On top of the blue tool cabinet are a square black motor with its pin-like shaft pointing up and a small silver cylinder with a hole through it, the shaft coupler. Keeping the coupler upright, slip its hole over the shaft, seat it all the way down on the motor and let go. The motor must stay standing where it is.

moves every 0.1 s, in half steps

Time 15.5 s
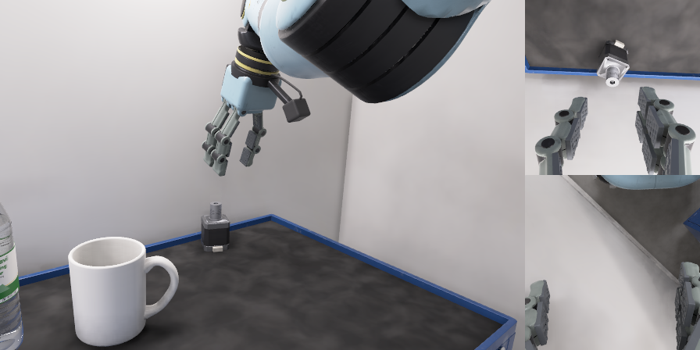C516 R673609336500600500400500509104e669519262 L490539413478594526423500436047e516493320

done
